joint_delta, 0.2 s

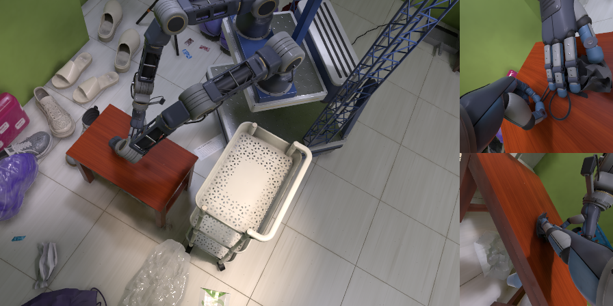R joints -8 83 10 80 -72 -23 17, 726 101 333, 6 4 -100, 43 90 6, 26, tips 46 87 62, 23 121 81, 4 130 84, -15 121 82. L joints 20 90 13 49 36 42 -111, 820 183 356, 0 0 -100, -46 89 0, 0, tips 15 -32 91, 16 -43 92, 5 -37 54, -8 -36 48. Torso joints 256. Camera 794 878 1842, -25 -35 -90, -95 28 16

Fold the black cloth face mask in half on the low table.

R499500500499496505506498t500500500i500499501m499496505r500500500 L507509501485502499502501t500496498i501505497m500500500r500501501
